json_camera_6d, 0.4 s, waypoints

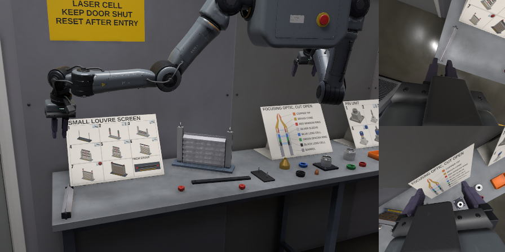R 598 -277 1762, 0 68 73, 100 -1 1, 94. L -463 27 1194, -20 90 40, 87 -3 49, 22. Base. Camera 643, 2 -97 -26
{"right": {"position": [0.598, -0.277, 1.762], "rotation": [-0.009, -0.731, 0.682, 1.000, -0.006, 0.006], "gripper": 0.094}, "left": {"position": [-0.463, 0.027, 1.194], "rotation": [-0.453, -0.442, 0.775, 0.869, -0.027, 0.493], "gripper": 0.022}, "base": [0.000, 0.000, 0.000]}

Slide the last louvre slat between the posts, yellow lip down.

{"right": {"position": [0.596, -0.184, 1.787], "rotation": [-0.009, -0.731, 0.682, 1.000, -0.007, 0.006], "gripper": 0.094}, "left": {"position": [-0.464, 0.122, 1.219], "rotation": [-0.455, -0.441, 0.774, 0.868, -0.026, 0.496], "gripper": 0.022}, "base": [0.000, 0.000, 0.000]}
